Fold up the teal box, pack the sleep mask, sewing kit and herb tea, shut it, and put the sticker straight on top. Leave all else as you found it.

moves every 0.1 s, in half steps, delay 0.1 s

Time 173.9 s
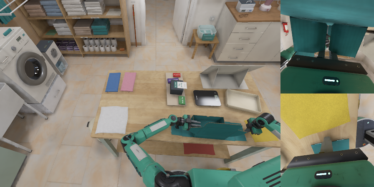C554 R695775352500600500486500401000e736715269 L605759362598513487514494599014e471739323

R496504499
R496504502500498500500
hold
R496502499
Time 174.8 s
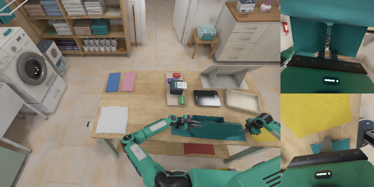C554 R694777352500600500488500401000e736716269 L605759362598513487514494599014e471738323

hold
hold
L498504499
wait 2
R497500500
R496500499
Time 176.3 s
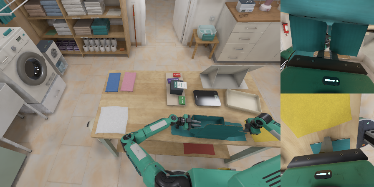C554 R694777352500600500488500401000e736717269 L605758362598514487514494599016e471738323

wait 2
R498500499 L498504499
L498506499
L497508500
L497510500
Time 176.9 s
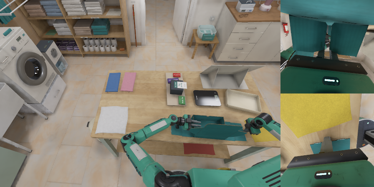C554 R694777352500600500488500401000e736717269 L605758362598513487514494599016e471738323

R497500498
hold
R496500499
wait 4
L498510499
L498512499
L498514499
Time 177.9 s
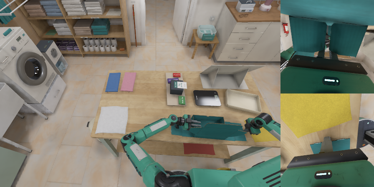C554 R694777352500600500488500401000e736717270 L605758362598514487514494599015e471738323

L498514499
R494500498
hold
R494498498
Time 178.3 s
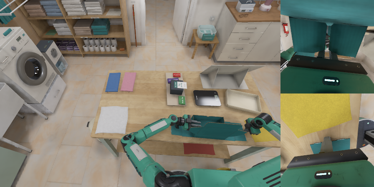C554 R694777352501600500487500401000e736717270 L605759362598514487514493599014e471738323

R494496498
R493494500
R494492501
R494490501501498506500
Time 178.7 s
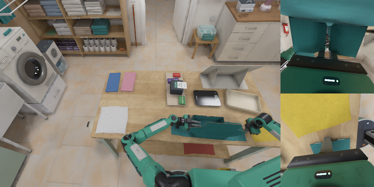C554 R694776352501600500488500401000e736717270 L605759362598514487514493599014e471738323

R493488500501498508500
R493488500502500514500
R493488500501500518500
R492486501502500521500
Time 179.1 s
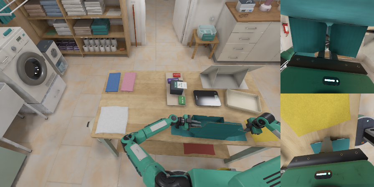C554 R693774352491600501488500401000e737715267 L606759362598514487514493599014e472738323

R494486501504500522500
R496486499502500524500
R496486499502500524500
R494486501502500524500
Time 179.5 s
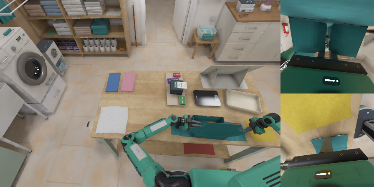C554 R692772352477597502488499401000e738713265 L605759362598514487514493599014e472738323

R490486500502500524500
R490482500504500522500
R490482500503500517500
R492488501502500511500
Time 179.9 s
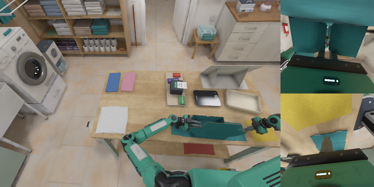C554 R691768352460592505488500401000e739711261 L605759362598514487514493599014e472738323

hold
hold
hold
R475496524
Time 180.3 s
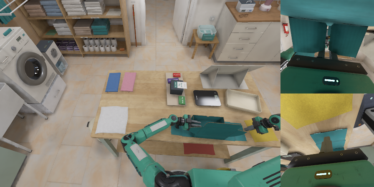C554 R690768353458591505488500401000e739711261 L605759362598514487514493599014e472738323

R451494546500502503500
R439492560
R439492560502502504500
R438496559502500504500
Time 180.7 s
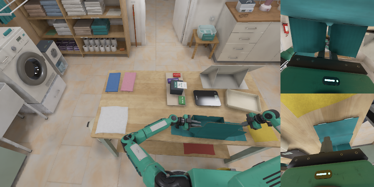C554 R679767364456590506487500401000e733721273 L606759362598514487514493599014e472738323

R439502557501500506500
R436504557501500506500
R436506555501500506500
R431510547502500507500
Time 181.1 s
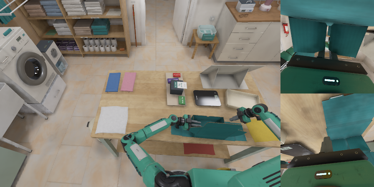C554 R668768375453588506488500401000e727727283 L606759362598514487514493599014e472738323

R427512536502502507500
R425514517501502506500
R430512504501500506500e475518521
R456508495
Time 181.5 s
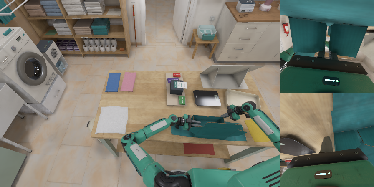C554 R651771381448585506487500401000e717734293 L606759362598514487514493599014e472738323

R486500492502502501500
R501498491500506500500 L497512498498502499500
R504498488500506500500 L495512496498504499500
R502500487500506500500 L495512496498506499500
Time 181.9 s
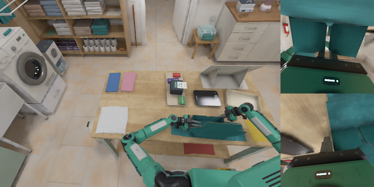C554 R649771379448585508484500401000e718734291 L605759362598514486515493599014e472738323

R503500485500508500500 L496512495498508499500
R505500484500508500500 L498512496498508499500
R503498485500506500500 L498512496498508499500
R502500484500506500500 L498512496498506499500
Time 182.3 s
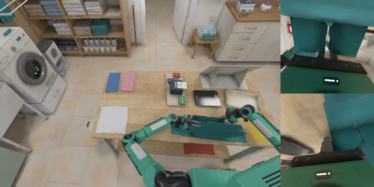C554 R650771376449585511479500402000e720734288 L605759361597514480521493598014e473738324

R502500484500506500500 L498512496498506499500
R502498484500508500500 L498510496498508499500
R502498484500508500500 L498510496497508498500
R503500485500506500500 L498512496497506498500
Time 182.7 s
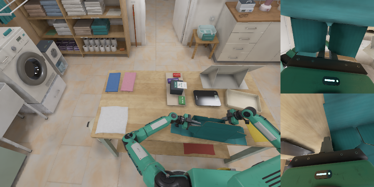C554 R651771373449585514474500404000e722733284 L605759360596514475526494596014e474738325

R502498487500504500500 L498512496498504499500
L497512498
hold
L498512499498500499500
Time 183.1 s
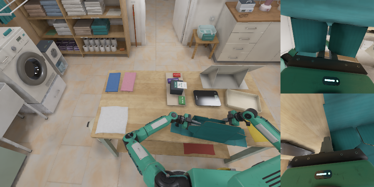C554 R651771372450585515472500404000e723733282 L605759360595514473528494596014e475738326

hold
R504498498
R532490496500496503500
R565482493502492504500
R576480476502494504500
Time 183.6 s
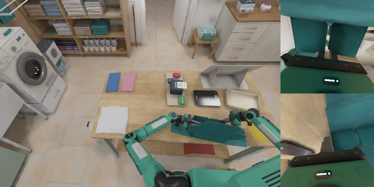C554 R658769371448584514475500403000e726730279 L605759360595514473528494596014e475738326

R568482458501498506500
R563482447501500506500
R563482444501500506500
R556488440501500506500
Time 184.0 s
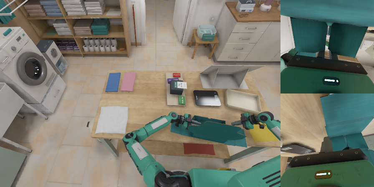C554 R672766361444582514475500403000e735721266 L605759360595514473528493596014e475738326

R548494434501500506500
R540500428501500506500
R536504423500498507500
R533504420500498507500
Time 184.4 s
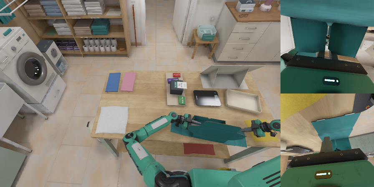C554 R682766346441579515476500403000e742706250 L605759360595514473528493596014e475738326

R532504422501500506500
R527512426501500506500
R523524428501500506500
R519538430501500506500
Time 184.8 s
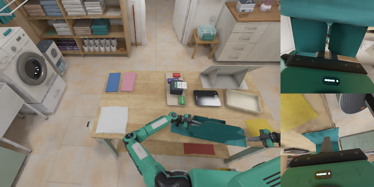C554 R688769330437576516476500403000e745679245 L605759360595514473528493596014e475738326

R514542436501500506500
R508528459
R503510485
hold
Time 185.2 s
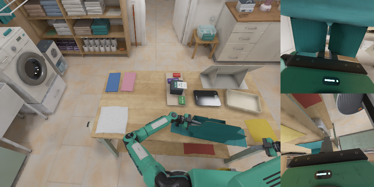C554 R690775321435575516475500403000e745672245 L605759360595514473528493596014e475738326

hold
R496506499
R494514501
R493518502
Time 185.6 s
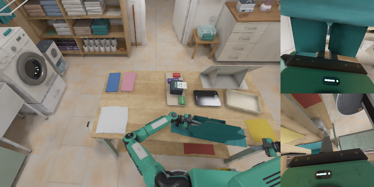C554 R690776321435575516476500403000e745675245 L605759360595514473528493596014e475738326

R493518502
R489514502
R484510501
R480504503
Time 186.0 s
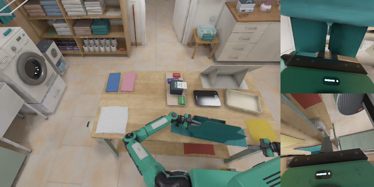C554 R688780322435575516476500403000e745680244 L605759360595514473528493596014e475738326

R479500505502500501500
R479494505
R479488505501500506500
R483468503502500511500
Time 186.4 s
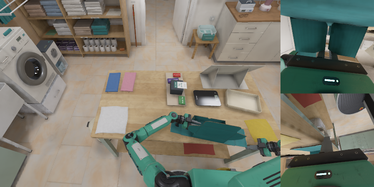C554 R684779323434573517476500403000e745682244 L605759360595514473528493596014e475738326

R484448501504500515500 L497512498
R486438502506500519500
R482436504505500521500
R479438505504500518500
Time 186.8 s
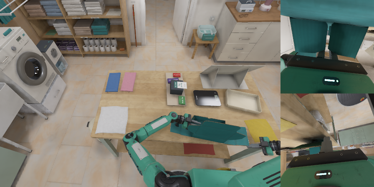C554 R681769323426565519476500403000e745676245 L605759360595514473528493596014e475738326

R476442505505500516500
R473446507503500512500
R469450512
R472456524498498496500
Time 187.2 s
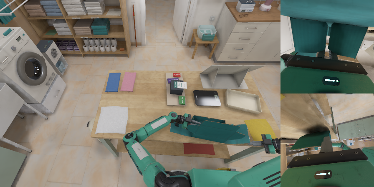C554 R675756325420557520475500403000e744669244 L605759360595514473528493596014e475738326

R477464535497498488500
R481472543497498483500
R481474546500498483500
R487476548501496481500e498638496
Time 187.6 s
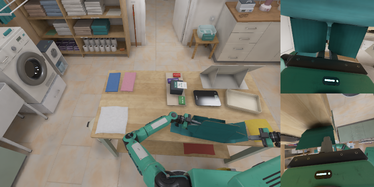C554 R671750334426565518478501403000e745679245 L605759360595514473528493596014e475738326

R489480549504494481500e487658511
R488482551505490479500e481636536
R484484545506486478500e477600555
R482484539510482475500e478574561
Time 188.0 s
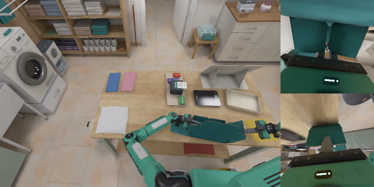C554 R670746344436575515485507401000e742706251 L605759360595514473528493596014e475738326

R481488533513476475500e478556561
R482488529515474476500e479544564
R483486527515474476500
R483490517514472478500
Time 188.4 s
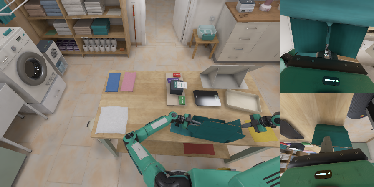C554 R667744350446583513503517401000e739714261 L605759360595514473528493596014e475738325

R483492513513470479500
R484494508511470481500
R484492508511470481500
R484492508511470481500
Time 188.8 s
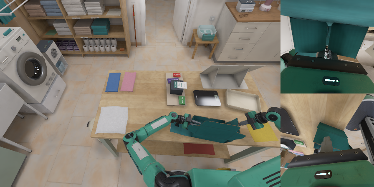C554 R663742353458590510530524408000e734718273 L605759360595514473528493596014e475738326

R484494508510470483500
R484494508507468483500
R484496505507468483500
R482496504507468483500
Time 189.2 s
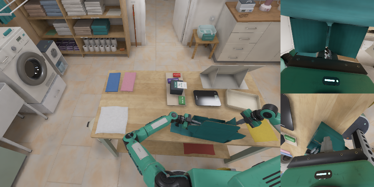C554 R660741355468595507553524419000e731720282 L605759360595514473528493596014e475738326

R483496503507468483500
R485494504507468483500
R485494504506468485500
R489496502503480490500
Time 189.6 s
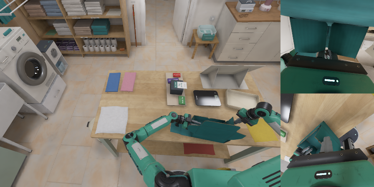C554 R657740356479598506574520435000e728720289 L605759360595514473528493596014e475738326

hold
hold
hold
R492500501501488496500e498488513
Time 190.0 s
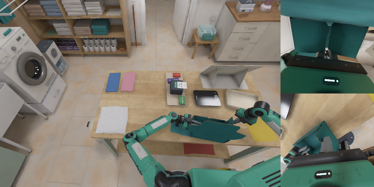C554 R657740356480598505576519438000e727720290 L605759360595514473528493596014e475738326

R486500505501476488514e494476528
R484498505501472486507e490478535
R484498505501472486505e490480535
R484502505499472487500e491474533
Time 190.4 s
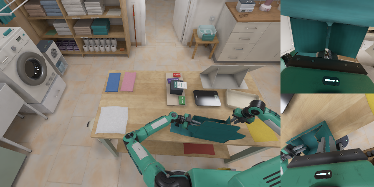C554 R654740357489599503588511453006e725715296 L605759360595514473528493596014e475738326

R484504505499472487509e492470531
R484506505499474487500e492470531
R482510504500476490516e490474530
R482516504499482492500e488488523
